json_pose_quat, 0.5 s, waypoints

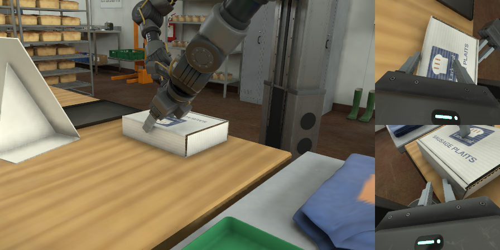R 305 47 26, -10 88 -47, 99 11 0, 26. L 418 188 61, 20 -67 -71, -84 -49 23, 80. Base. Camera 611 986 305, -31 -90 -30, -95 31 3
{"right": {"position": [0.305, 0.047, 0.026], "rotation": [0.384, -0.571, -0.639, -0.344], "gripper": 0.026}, "left": {"position": [0.418, 0.188, 0.061], "rotation": [0.275, 0.824, -0.421, 0.260], "gripper": 0.080}, "base": [0.000, 0.000, 0.000]}

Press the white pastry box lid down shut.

{"right": {"position": [0.335, -0.008, 0.058], "rotation": [0.365, -0.578, -0.655, -0.321]}, "left": {"position": [0.380, 0.233, 0.113], "rotation": [0.216, 0.852, -0.352, 0.321], "gripper": 0.110}}
